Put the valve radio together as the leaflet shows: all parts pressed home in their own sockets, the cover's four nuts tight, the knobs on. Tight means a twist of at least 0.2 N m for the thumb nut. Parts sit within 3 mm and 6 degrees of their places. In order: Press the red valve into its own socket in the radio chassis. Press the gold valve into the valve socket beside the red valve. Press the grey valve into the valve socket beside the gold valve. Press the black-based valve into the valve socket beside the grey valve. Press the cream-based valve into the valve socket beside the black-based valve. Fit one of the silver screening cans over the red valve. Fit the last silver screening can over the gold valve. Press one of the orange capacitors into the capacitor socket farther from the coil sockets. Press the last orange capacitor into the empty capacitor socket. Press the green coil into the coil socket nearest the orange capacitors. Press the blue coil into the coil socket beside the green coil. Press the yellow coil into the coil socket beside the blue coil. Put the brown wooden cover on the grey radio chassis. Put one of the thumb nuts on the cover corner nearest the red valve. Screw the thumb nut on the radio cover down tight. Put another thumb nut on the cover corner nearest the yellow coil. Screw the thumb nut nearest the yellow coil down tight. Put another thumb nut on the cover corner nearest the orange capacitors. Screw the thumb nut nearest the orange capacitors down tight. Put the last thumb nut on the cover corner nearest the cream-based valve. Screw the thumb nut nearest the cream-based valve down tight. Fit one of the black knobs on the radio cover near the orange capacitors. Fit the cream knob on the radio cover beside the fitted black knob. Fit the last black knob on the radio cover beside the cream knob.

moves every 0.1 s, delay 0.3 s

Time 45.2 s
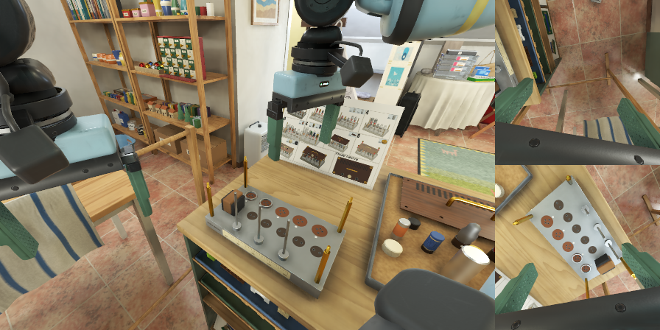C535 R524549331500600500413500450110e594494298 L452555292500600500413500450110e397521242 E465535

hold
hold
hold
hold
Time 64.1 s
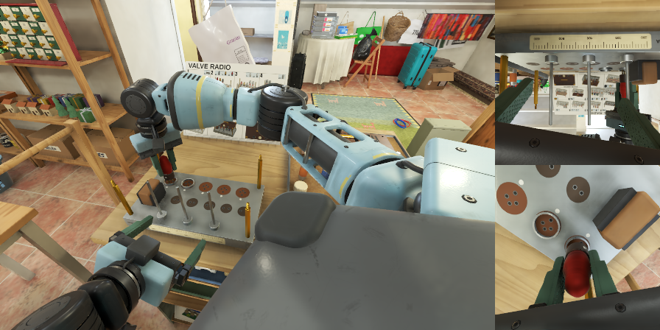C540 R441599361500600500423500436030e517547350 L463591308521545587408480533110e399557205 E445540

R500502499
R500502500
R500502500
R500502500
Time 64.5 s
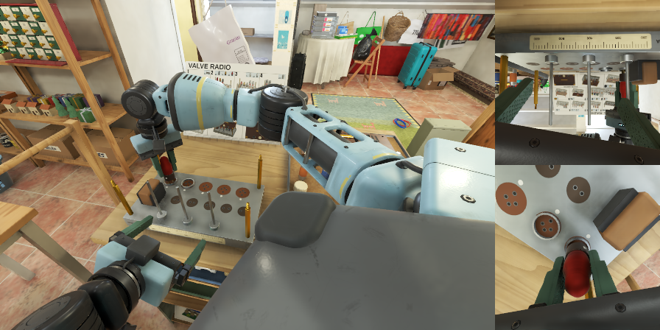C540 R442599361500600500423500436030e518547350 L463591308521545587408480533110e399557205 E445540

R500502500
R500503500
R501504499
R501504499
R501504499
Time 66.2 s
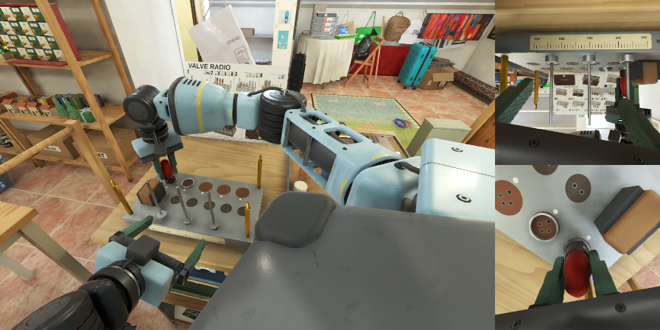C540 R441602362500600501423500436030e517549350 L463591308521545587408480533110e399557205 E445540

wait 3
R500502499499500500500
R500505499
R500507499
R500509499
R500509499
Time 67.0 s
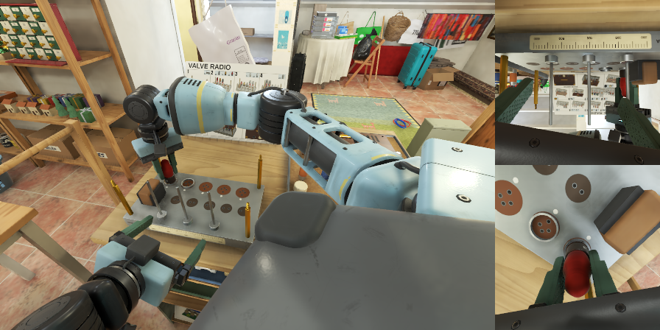C540 R441602362500600500423500436030e518549350 L463591308521545587408480533110e399557205 E445540

R500509499
R500507499
R500507499
R500508499
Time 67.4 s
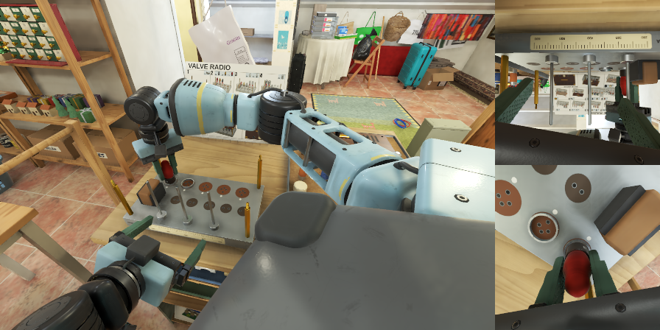C540 R441603362500600500423500436030e517549351 L463591308521545587408480533110e399557205 E445540

R500509499
hold
hold
R500503500
R500505499500500500516
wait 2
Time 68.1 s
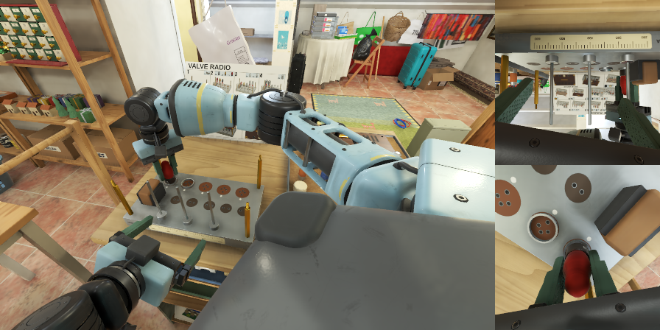C540 R441603362500600500423500436030e517550351 L463591308521545587408480533110e399557205 E445540

hold
R500500500
hold
hold
R500490500
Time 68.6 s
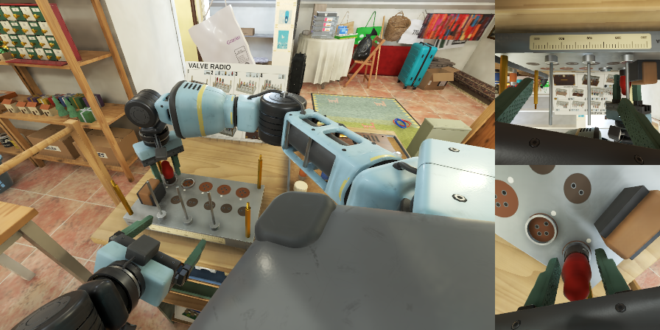C540 R441604361500600500423500436046e518550350 L464591308521545587408480533110e399557205 E445540

R501479500
R500471500
R499468500
R499462499
R501457499
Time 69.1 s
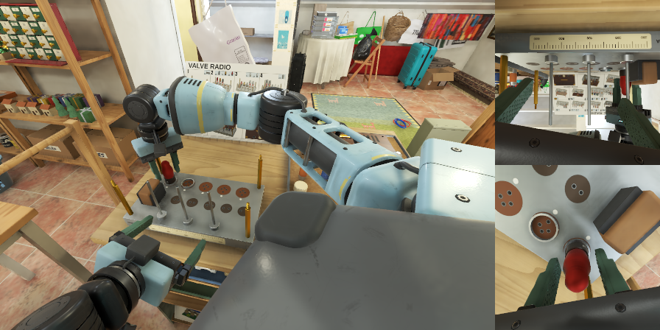C540 R441600361500600500423500436046e518548350 L463591308521545587408480533110e399557204 E445540

R507453499e502476500
R516454500
R532465503
R545481505499500499500
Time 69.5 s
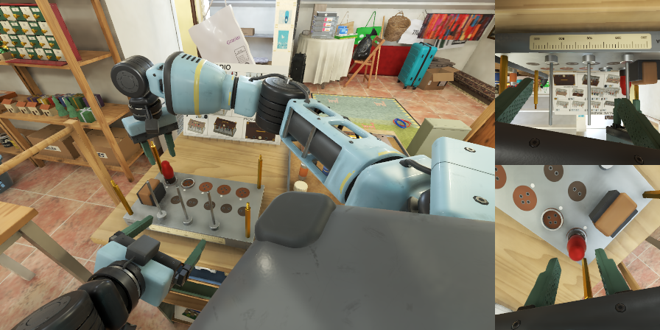C540 R441584361500600500423500436046e517542350 L463591308521545587408480533110e399557205 E445540

R551492505
R551498503
R551500503500499500500
R553500505500499500504
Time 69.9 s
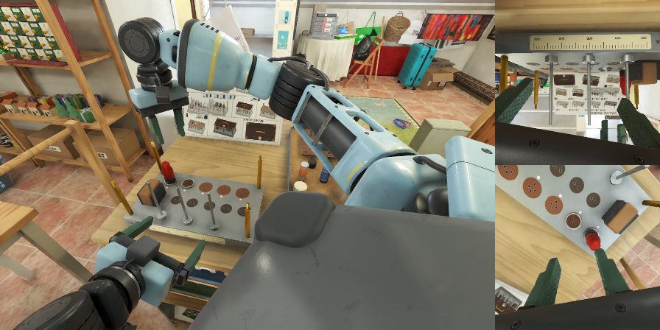C540 R454570362500600500423500436046e527536353 L463592308521545587408480533110e399557205 E445540

R554500505
R553500504
R552501505
R552502506
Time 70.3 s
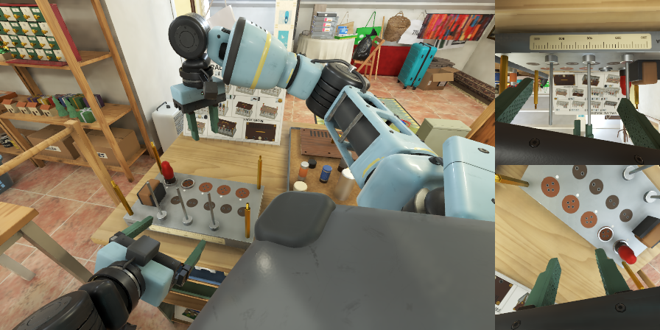C540 R476569364500600501424500435049e549539355 L463591308521545587408480533110e399557205 E445540

R552502505
R552500504499499499500
R552499503
R552500502
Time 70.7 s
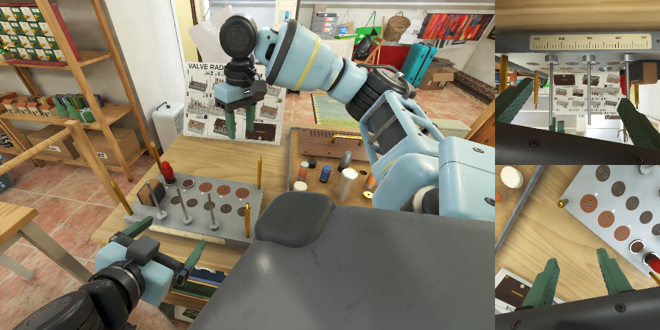C540 R498569366499600500424500435050e570540352 L463591308521545587408480533110e399557205 E445540

R553500503e540505476
R553500503
R552500503e534506473
R552500504
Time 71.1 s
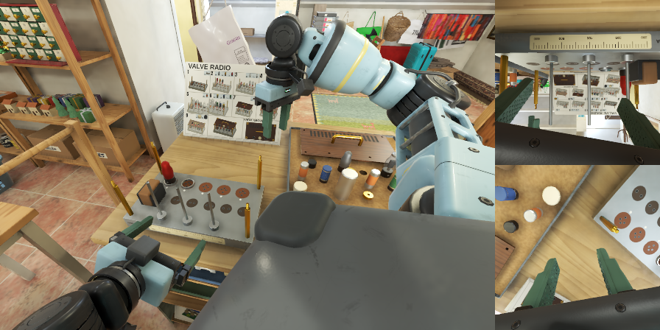C540 R521569367500600500424500434050e589541344 L463591308521545587408480533110e399557205 E445540

R552501503e532493467
R553501502e532483463
R553501502500499499500e529477461
R553501502e524473461
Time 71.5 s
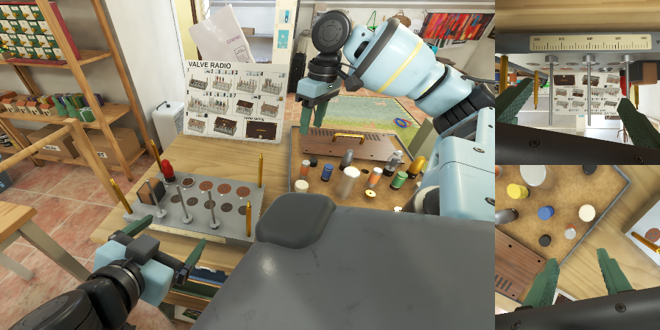C540 R544571374500600500424500434050e605545337 L464594313521545587408480533110e399560210 E445540

R553500502e519472462
R554498502
R555499502
R554502503
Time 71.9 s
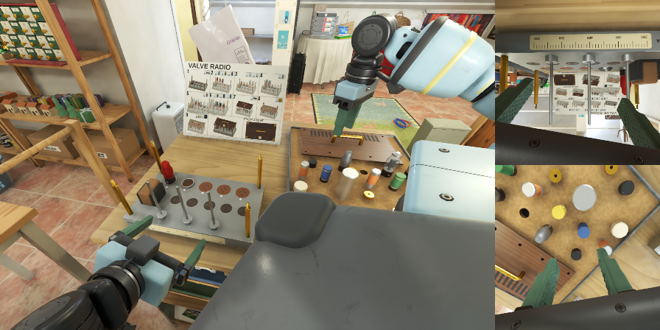C540 R566569370500600499425500434050e617533315 L463591308521545587408480533110e399557205 E445540

R553503502500499500500
R551502501
R550501501
R550502503
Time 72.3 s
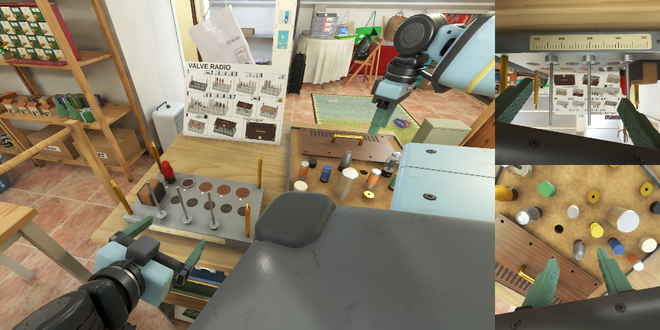C540 R590569371500600499425500434050e622529303 L463591308521545587408480533110e399557205 E445540

R549505503
R546509503
R539517502
R530526501
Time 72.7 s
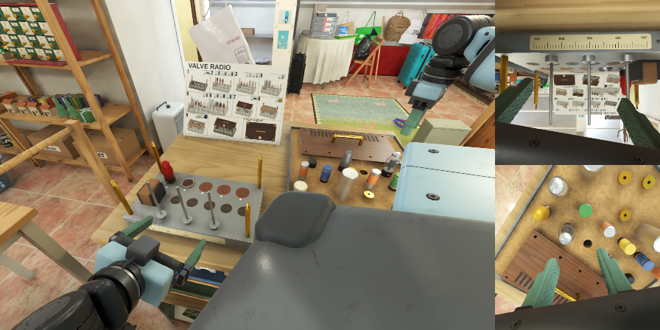C540 R612570371500600499426499433050e624529297 L463591308521545587408480533110e399557205 E445540

R518531500
R508531499e503515497
R502527500
R500522500
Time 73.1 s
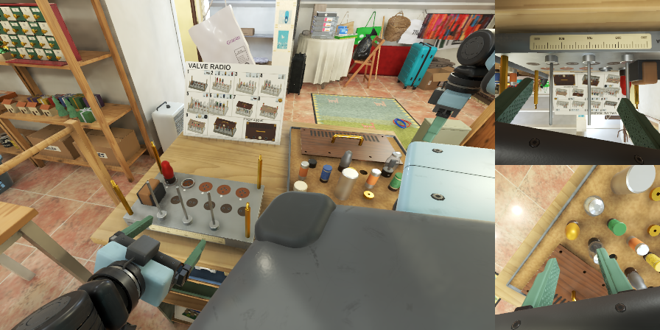C540 R629577372500600499426499433050e625531296 L463591308521545587408480533110e399557205 E445540

R499518500
R499514501
R500508501
hold
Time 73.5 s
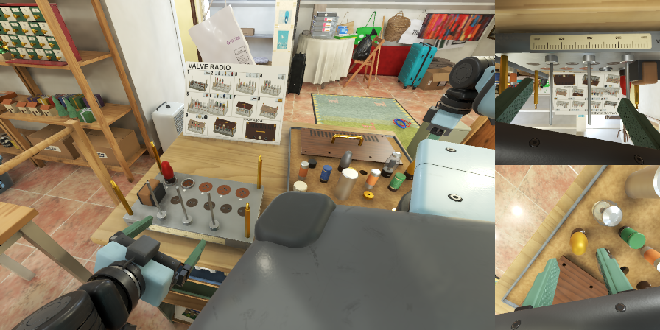C540 R631589372500600499426500433050e626537296 L463591308521545587408480533110e399557205 E445540

hold
hold
hold
hold
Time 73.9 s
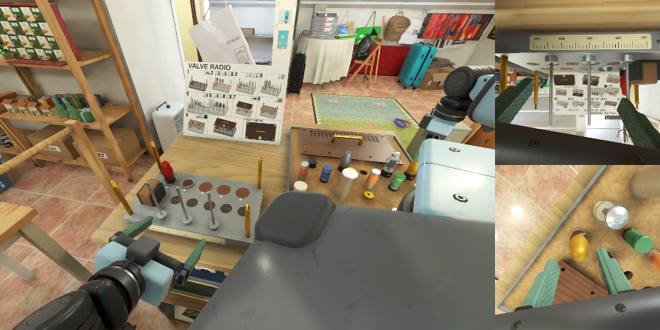C540 R631593372500600499426500433050e626538296 L463591308521545587408480533110e399557205 E445540

hold
R499505498
R498511496501500500500
R499515497
R500516499
R499516500
R499517500
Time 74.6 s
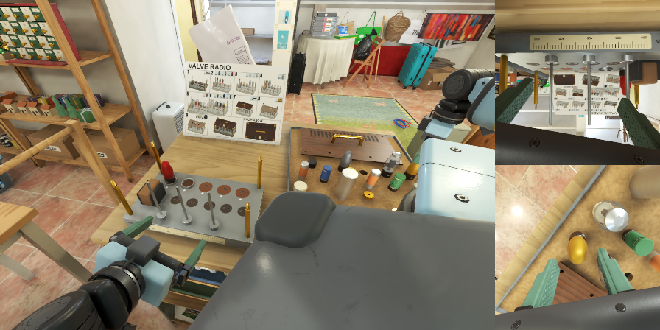C540 R630595371500600500426500433050e626539295 L463591308521545587408480533110e399557205 E445540

R499517500
R500516500
R500513500
R500510500
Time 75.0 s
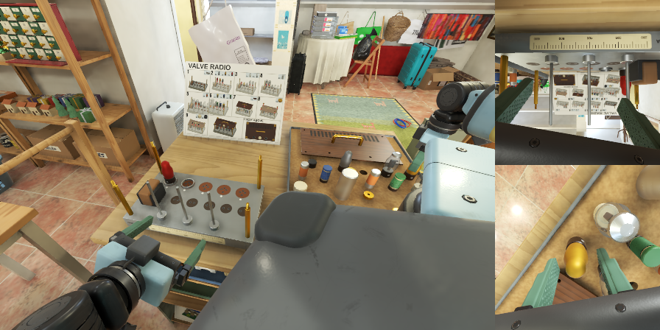C540 R630602371500600500426500433050e626541294 L463591308521545587408480533110e399557205 E445540

hold
R500502500
R500500500500500500494
hold
